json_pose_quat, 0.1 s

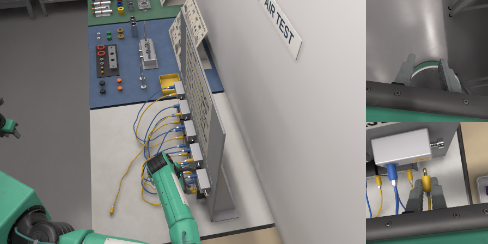R 508 -459 191, 29 -37 -88, -78 -63 0, 14. L 394 346 163, 25 9 -96, 34 -94 0, 40. Base. Camera -95 -759 1355, 58 31 -76, 47 -88 0
{"right": {"position": [0.508, -0.459, 0.191], "rotation": [0.106, 0.875, -0.419, 0.217], "gripper": 0.014}, "left": {"position": [0.394, 0.346, 0.163], "rotation": [0.021, -0.976, -0.172, -0.132], "gripper": 0.040}, "base": [0.000, 0.000, 0.000]}

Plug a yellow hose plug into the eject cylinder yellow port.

{"right": {"position": [0.514, -0.462, 0.192], "rotation": [0.104, 0.876, -0.415, 0.223], "gripper": 0.000}}
